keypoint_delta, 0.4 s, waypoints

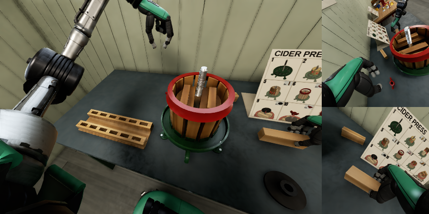R 450 403 184, -5 100 2, 31 0 95, 28, tips 16 24 124, 22 67 126, 4 67 125, -12 67 122, -28 63 109. L -13 149 474, 0 100 0, -100 0 -3, 26, tips 14 -22 124, 24 -62 125, 7 -62 125, -10 -42 56, -21 -41 51. Base. Camera 470, -6 73 68, 100 9 0

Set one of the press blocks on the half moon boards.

R434353495499500518489499489t500529490i499482495m500492497r500496499l500501500 L500500500495500500504500500t500500500i500499500m500500500r500500500l500500500 B500500500
